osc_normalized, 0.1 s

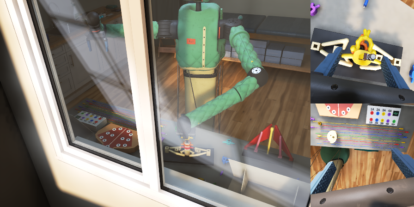R 444 -641 1391, 0 0 -100, 0 -100 0, 110. L 747 -9 945, -52 -1 -86, -3 100 0, 75. Base. Camera 2169 186 2097, -82 -22 -53, -22 97 -7

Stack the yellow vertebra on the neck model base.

[0.000, 0.000, 0.000, 0.000, 0.000, 0.000, -1.00, -0.001, 0.000, -0.047, 0.000, 0.000, 0.000, -0.19, 0.000, 0.000, 0.000]
